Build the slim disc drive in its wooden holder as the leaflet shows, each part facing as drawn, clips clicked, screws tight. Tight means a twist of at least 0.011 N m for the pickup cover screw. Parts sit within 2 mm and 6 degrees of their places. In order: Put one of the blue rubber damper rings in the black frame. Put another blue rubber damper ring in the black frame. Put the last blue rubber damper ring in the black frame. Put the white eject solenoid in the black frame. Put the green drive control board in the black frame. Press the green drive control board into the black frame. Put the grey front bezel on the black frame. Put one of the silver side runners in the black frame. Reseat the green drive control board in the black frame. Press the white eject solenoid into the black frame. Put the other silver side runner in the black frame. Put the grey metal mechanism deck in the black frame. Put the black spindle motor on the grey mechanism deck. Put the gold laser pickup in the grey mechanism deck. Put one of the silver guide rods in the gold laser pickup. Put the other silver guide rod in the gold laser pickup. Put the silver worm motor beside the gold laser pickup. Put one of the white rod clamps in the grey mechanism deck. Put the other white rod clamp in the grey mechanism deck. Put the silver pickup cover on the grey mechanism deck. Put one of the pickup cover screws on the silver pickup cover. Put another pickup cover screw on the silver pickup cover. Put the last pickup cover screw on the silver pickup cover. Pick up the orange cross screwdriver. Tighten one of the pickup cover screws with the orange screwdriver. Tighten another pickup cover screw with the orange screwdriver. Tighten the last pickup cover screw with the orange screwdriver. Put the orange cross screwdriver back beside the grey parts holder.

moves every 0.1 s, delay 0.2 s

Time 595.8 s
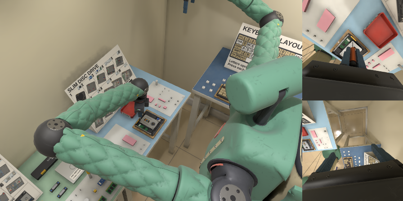C551 R551691577500600500543500590110e660691543 L485772450500600500521500598015e427666349

L500500498500547500500e500507503
L500500498500547500500e500507503
L500500499500547500500e500507504
L501500499500547500500
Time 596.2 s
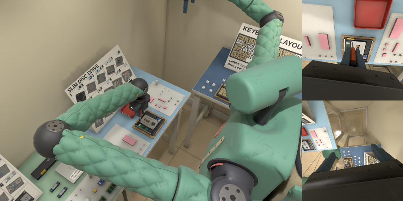C551 R551691577500600500543500590110e660691543 L485772450500600500578500563015e427668348

L501500499500548501500
L501500498500547501500
L500500499500545500500e501506504
L500500499500535499500e501504504
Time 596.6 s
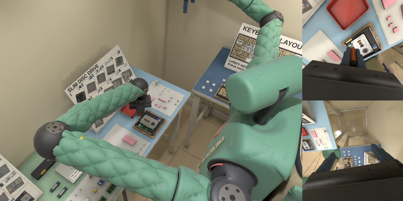C551 R551691577500600500543500590110e660691543 L485772450499600500600501499015e426669348

L500500498500524500500e501505505
L501500498500512501500
L501500498500504500500
hold
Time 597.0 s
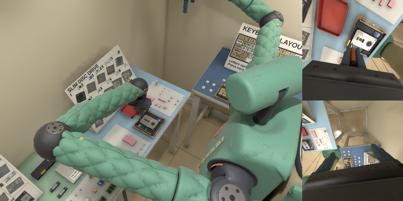C551 R551691577500600500543500590110e660691543 L485772450500600500593500462015e426669348

hold
L501497499
L501494499500499500500
L501493500500494500500
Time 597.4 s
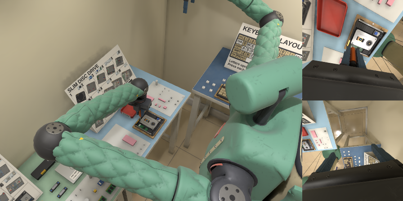C551 R551691577500600500543500590110e660691543 L485772450500600500592500462015e426669348

L500496499500486500500
L500498498500470500500
L500499498500456500500e502499505
L501498498500450500500e502498506
